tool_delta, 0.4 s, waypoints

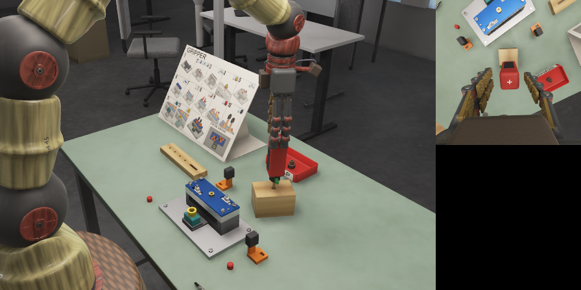R 141 497 894, -1 100 -1, -10 1 99, 66. Camera 735, 0 51 86, 100 0 0

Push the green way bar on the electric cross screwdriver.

R502498582500500499500
